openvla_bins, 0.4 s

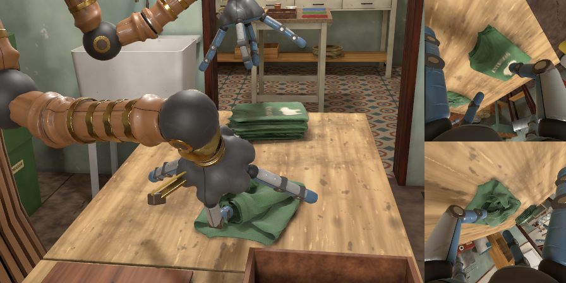R 34 87 972, 23 41 88, 21 -91 37, 60, tips 0 -40 179, 146 0 157, 0 40 179, -146 0 158. L 112 -225 1502, 23 96 14, 24 -20 95, 89, tips 0 54 179, 144 0 159, 0 -54 179, -146 0 158. Camera 500, -3 -94 -34

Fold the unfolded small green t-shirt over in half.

134 134 151 122 138 129 78 128 128 128 128 128 128 128 128 128 128 128 128 128 128 128 128 128 128 117 128 128 128 128 128 128 128 128 128 128 128 128
